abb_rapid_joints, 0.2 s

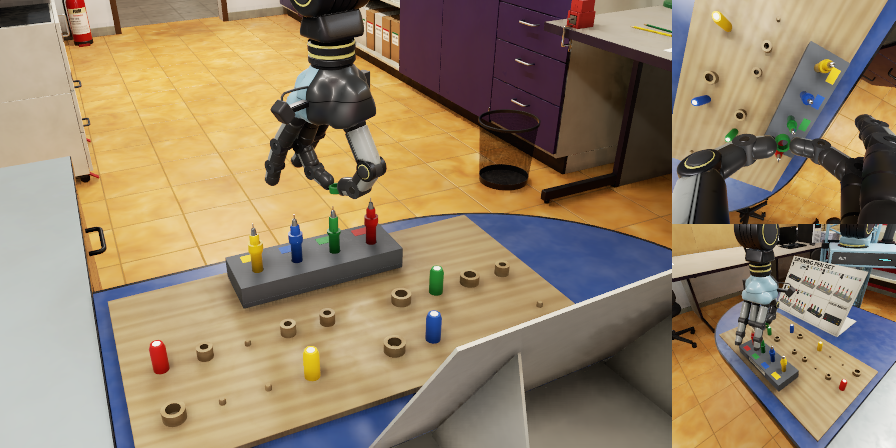R joints 32 42 5 98 -5 40 -9, 671 -332 159, 1 0 -100, 96 -26 1, 14, tips 0 -21 157, 30 100 174, 0 17 161, -30 110 169. Torso joints 530. Camera 254 378 566, 44 -75 -49, -87 -49 -3
MoveAbsJ [32.4,41.6,5.3,98.4,-5.3,39.7,-9.2], vmax, fine, tool0;
g_MoveTo 14.3;
Set_thumb [0.0,-20.7,157.3];
Set_index [30.3,99.9,174.0];
Set_middle [0.0,16.9,161.3];
Set_ring [-30.3,109.8,169.1];
Set_torso [530.2];

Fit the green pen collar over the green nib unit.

MoveAbsJ [30.9,43.0,2.7,95.9,-2.6,40.7,-1.8], vmax, fine, tool0;
g_MoveTo 0.4;
Set_thumb [0.0,-18.6,156.6];
Set_index [30.3,100.5,173.2];
Set_middle [0.0,11.1,158.8];
Set_ring [-30.3,111.6,167.7];
